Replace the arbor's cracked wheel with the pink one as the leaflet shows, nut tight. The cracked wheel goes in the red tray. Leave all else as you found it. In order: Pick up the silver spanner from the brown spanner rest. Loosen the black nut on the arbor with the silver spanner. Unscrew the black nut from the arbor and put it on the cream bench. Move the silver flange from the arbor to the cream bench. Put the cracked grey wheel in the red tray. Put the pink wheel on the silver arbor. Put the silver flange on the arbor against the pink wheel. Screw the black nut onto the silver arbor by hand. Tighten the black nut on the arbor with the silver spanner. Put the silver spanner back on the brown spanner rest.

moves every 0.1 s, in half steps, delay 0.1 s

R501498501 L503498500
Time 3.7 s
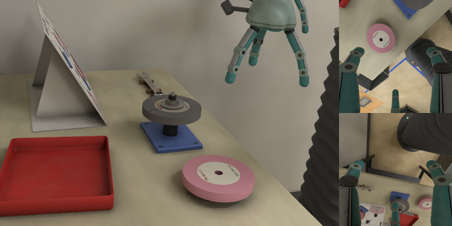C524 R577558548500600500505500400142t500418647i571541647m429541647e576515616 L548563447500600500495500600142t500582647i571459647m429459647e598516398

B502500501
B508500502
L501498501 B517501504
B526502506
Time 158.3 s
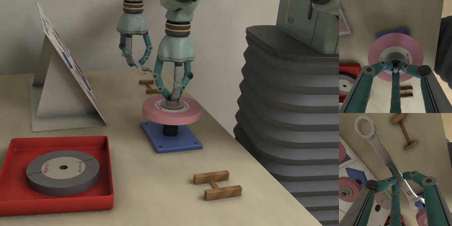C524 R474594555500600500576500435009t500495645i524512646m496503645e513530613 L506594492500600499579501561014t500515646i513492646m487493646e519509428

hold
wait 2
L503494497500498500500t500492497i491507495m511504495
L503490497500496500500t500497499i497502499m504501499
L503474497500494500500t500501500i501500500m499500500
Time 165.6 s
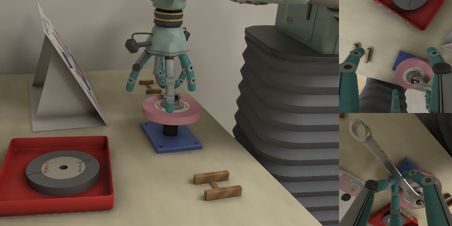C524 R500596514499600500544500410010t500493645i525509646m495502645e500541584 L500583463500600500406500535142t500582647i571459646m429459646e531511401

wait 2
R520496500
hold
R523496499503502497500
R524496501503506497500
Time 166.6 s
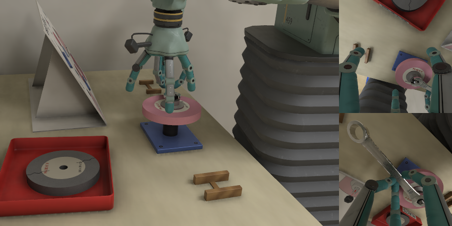C524 R501596514499600500541501409010t500493646i525509646m495502645e500541584 L500583463500600500406500535142t500582647i571459646m429459646e531511401

R518498498500492497500 L524490487t500498500i499501501m501501501
R511498497500484497500 L545486474t500496501i494503502m506503502
R506498497501476496500 L577476449t500497499i496502500m504502500
R500496497501474496500 L603468430t500492500i493504500m507504500
R494496506501478499500 L620464415t500497500i499500500m501500500
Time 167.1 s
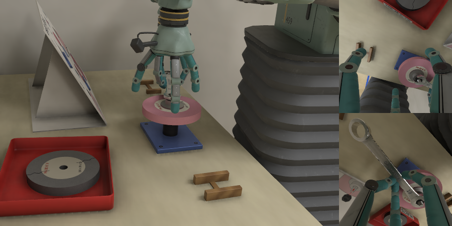C524 R500596514499600500546500411010t500493645i525509646m495502645e500541584 L504582461500600500406500535139t500579647i567462648m433461648e534510397

R491496519 L622462412t500495502i494504502m506504502
R488496530500492500500 L607468425t500498499i497502499m503502499
R484498543 L582476443t500498499i498501499m502501499
R477496561 L553484468t500498498i500500498m500500498
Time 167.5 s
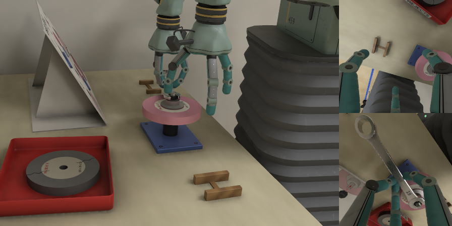C524 R500596515500600500555500416009t500494645i524513646m495503645e500539585 L522577448499600500406499535127t500573648i561465648m439465648e548508384

R473492577500492500500 Lt500497499i498501499m502501499
R475490590500468500500 Lt500496500
R481490595500440500500 Lt500497501i495503501m505503501
R488492596500414500500 Lt500499500i499500500m501500500
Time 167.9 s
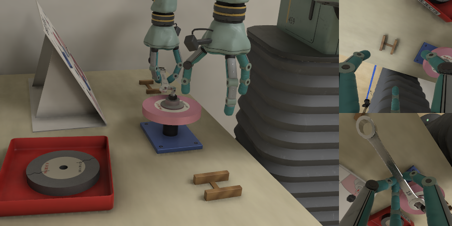C524 R495595526500600500561500421009t500494645i524512646m495503645e504537597 L528575444500600500406500535121t500569646i559466646m441466646e554507379

R494494594500396500500
R496496591500388500500 L503498500i502499500m499499500
R496500588500384500500
R498504584500382500500 Li501500500m499500500
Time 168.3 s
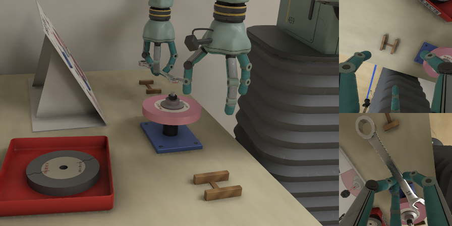C524 R494595539500600500589500454009t500494645i524512646m495503645e509532607 L528575444500600500406500535119t500568646i558466647m442466647e554507379

R498506581501382499500
R499510576500380500500
R499512574500380500500
R499516571500380500500
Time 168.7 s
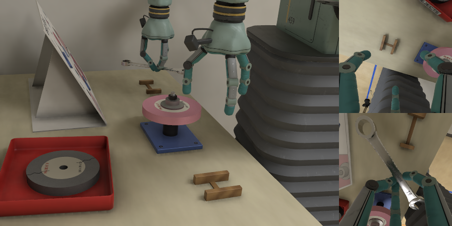C524 R493596551500600500599500512009t500494645i524512646m495503645e516528617 L528575444500600500406500535120t500568646i559466647m441466647e554507379

R499516568500382500500
R499516568500382500500
R499516568500382500500
R497516569500382500500
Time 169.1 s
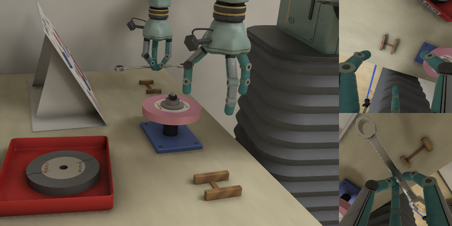C524 R492599563500600500569500573009t500494645i524512646m495503645e524526625 L528575444500600500406500535120t500568646i559466647m441466647e554507379

R497516569500380500500e536486532
R497516569500380500500e536488532
R499516568500380500500e536488529
R499518568500382500500e535492528
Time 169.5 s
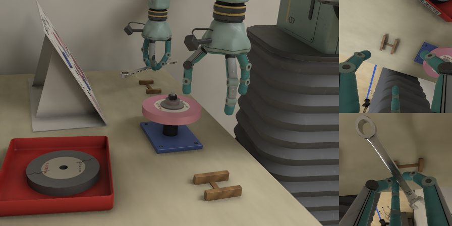C524 R492602572500600500522500598009t500494645i524512646m495503645e528525629 L528575444500600500406500535120t500568646i559466647m441466647e554507379

R500520566501384501500e532498525
R498526554500390500500e523500516
R501532537500398500500
R502538521500416500500
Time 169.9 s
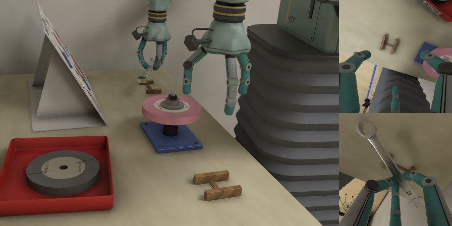C524 R491605582500600500463500593009t500494645i524512646m495503645e534524634 L528575444500600500406500535120t500568646i559466647m441466647e554507379

R503534508500434500500
R501522501501458501500
hold
hold
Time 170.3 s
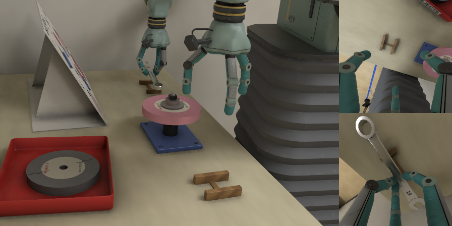C524 R491611584501600500431500572009t500494645i524512646m495503645e534525634 L528575444500600500406500535120t500568646i559466647m441466647e554507379

hold
hold
R503496500
R503498500t500519488i473486485m525486479
R503506500t500516490i476488488m521488483
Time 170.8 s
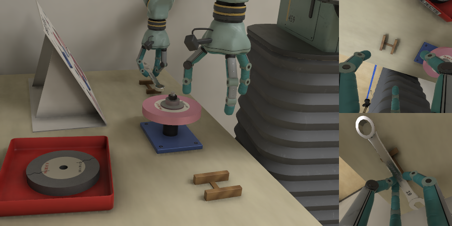C524 R491612584500600501428499569009t500494645i524512646m495503645e533525633 L528575444500600500406500535120t500568646i559466647m441466647e554507379

R503514500t500514492i479490490m519489486
R503522500t500512493i481491492m517490488
R503526500t500511493i482492492m516491489
R501524499t500511494i483492493m515492490
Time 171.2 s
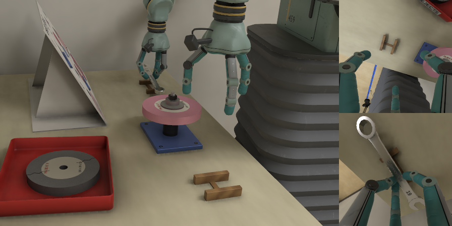C524 R491614584500600501428500569010t500494645i525513646m495503646e533526633 L528575444500600500406500535120t500568646i559466647m441466647e554507379

R501520499t500510494i484492493m514492490
R503516497t500510495
R501512499i485493494m513493491
Rt500509495
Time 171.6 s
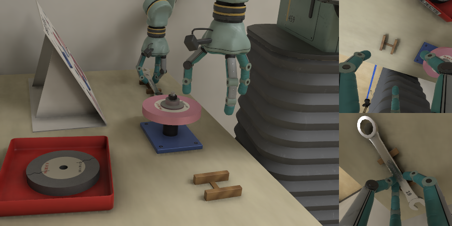C524 R491618584500600501428499569011t500493646i525513646m495503646e532528633 L528575444500600500406500535120t500568646i559466647m441466647e554507379

R503502500
Ri486493494
hold
hold
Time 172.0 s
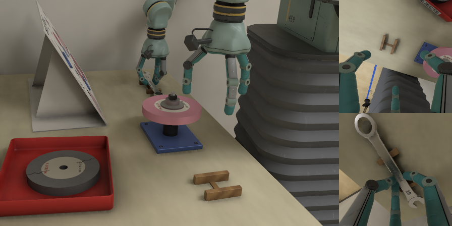C524 R491619584500600501428500569011t500494646i525513646m495503646e532528632 L528575444500600500406500535120t500568646i559466647m441466647e554507379

hold
Rm512493492
R503496497
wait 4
R503498497t500506496i487494495m509495493
Rt500493499i494498497m496502498
Rt500480501i501502500m482511501
Rt500476501i504503500m478514501
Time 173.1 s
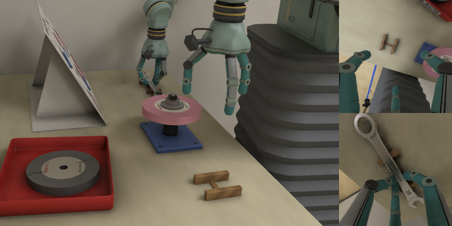C524 R491619584500600501428500569012t500492645i524513646m494503645e532528632 L528575444500600500406500535120t500568646i559466647m441466647e554507379

Rt500479501i506504501m478515501
Rt500490501i504503501m488507501
Rt500497500i502501500m496502500
hold
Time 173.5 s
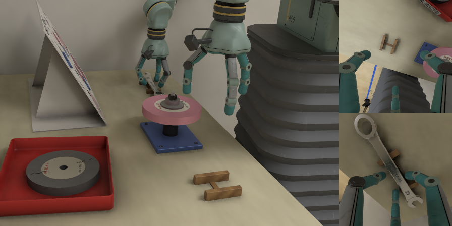C524 R491619584500600501428499569051t500467647i529517647m470517646e532528632 L528575444500600500406500535120t500568646i559466647m441466647e554507379

R503486500t500498500i502501500m499500500
R503466500m499501500
R503442500t500491500i507504500m493504500
R501420499t500491500i508505500m492505500
R501406499i506504500
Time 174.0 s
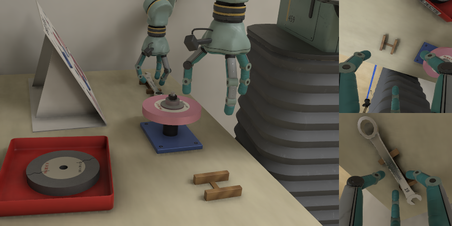C524 R491616584500600501428499569056t500464647i531518647m469518646e533527633 L528575444500600500406500535120t500568646i559466647m441466647e554507379

R501400499t500489500i510506500m489506500
R501398499t500494500i506503500m494503500
R503398500t500487500i512507500m489506500
R503404500499500499500t500495500i505503500m496503500e510458501
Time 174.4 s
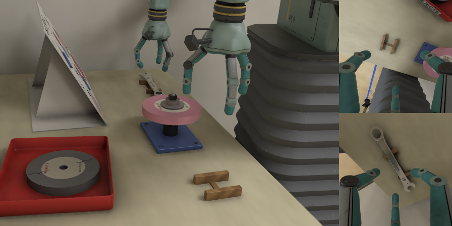C524 R491600584500600501428499569081t500451647i542524647m458524646e536521635 L528575444500600500406500535120t500568646i559466647m441466647e554507379

R503412500t500489500i510506500m490506500e508460500
R504434498t500486500i513507500m487508500e503472497
R503456497
Rm493504500
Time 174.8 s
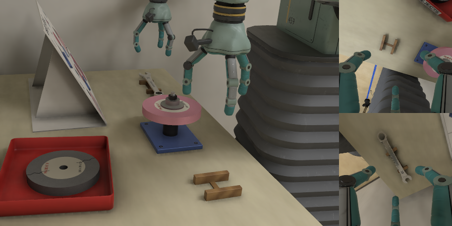C524 R491589584500600500428500569104t500439647i552530647m448530647e538517636 L528575444500600500406500535120t500568646i559466647m441466647e554508379

hold
hold
hold
hold
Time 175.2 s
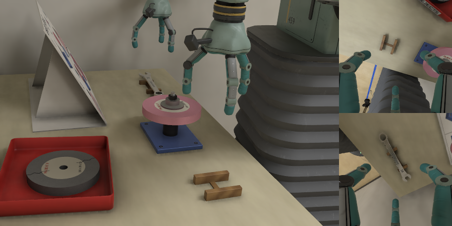C524 R491587584500600500428500569120t500432647i559534647m441534647e538516636 L528575444500600500406500535120t500568646i559466647m441466647e554507379

hold
hold
hold
hold
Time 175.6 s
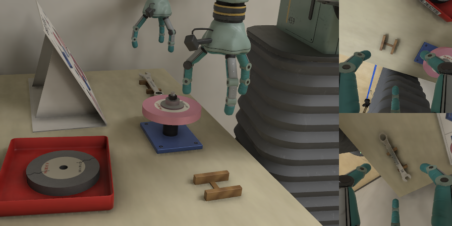C524 R491587584500600500428500569120t500432647i559534647m441534647e538516636 L528575444500600500406500535120t500568646i559466647m441466647e554507379

hold
hold
hold
hold
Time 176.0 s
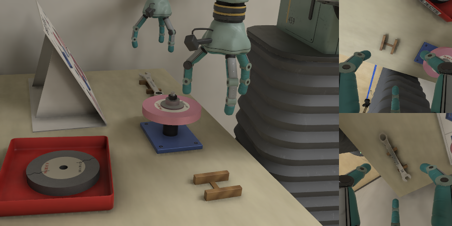C524 R491587584500600500428500569120t500432647i559534647m441534647e538516636 L528575444500600500406500535120t500568646i559466647m441466647e554507379

done
